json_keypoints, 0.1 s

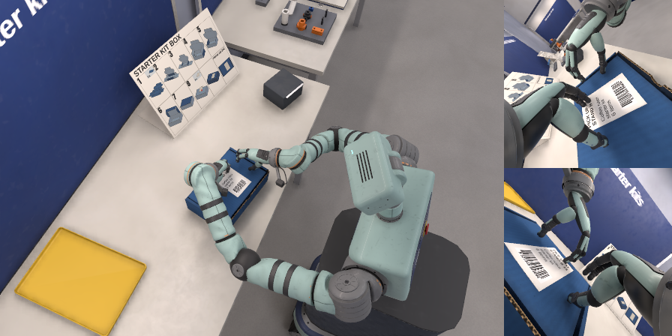R 564 -99 903, 53 4 -85, 85 6 53, 39, tips 17 10 105, 18 62 106, 3 62 106. L 608 -16 896, 0 -3 -100, -2 100 -3, 64, tips 10 1 104, 18 -74 105, 3 -76 105. Base. Camera 234 584 2137, 21 -47 -86, -91 -41 0
{"right": {"points": [500.4, -103.8, 1004.7, 538.5, -101.2, 887.1, 588.9, -97.8, 918.6], "thumb": [17.4, 9.7, 105.1], "index": [17.8, 61.7, 105.5], "middle": [3.1, 61.8, 105.6]}, "left": {"points": [608.4, -12.1, 1015.8, 607.3, 26.0, 894.5, 609.3, -57.7, 897.1], "thumb": [9.7, 1.4, 103.9], "index": [17.5, -73.9, 105.2], "middle": [3.0, -76.0, 105.2]}, "base": [0.0, 0.0, 0.000]}

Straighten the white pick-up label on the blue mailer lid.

{"right": {"points": [498.3, -104.4, 1015.7, 522.1, -102.8, 889.0, 601.7, -97.4, 939.0], "thumb": [18.4, -15.3, 100.1], "index": [17.8, 72.7, 105.4], "middle": [3.1, 72.8, 105.5]}, "left": {"points": [606.5, -9.6, 1034.9, 605.4, 27.3, 913.7, 607.4, -54.2, 916.3], "thumb": [12.7, -2.6, 103.9], "index": [17.5, -75.3, 105.1], "middle": [4.0, -76.0, 105.2]}, "base": [-0.1, -0.2, 0.000]}
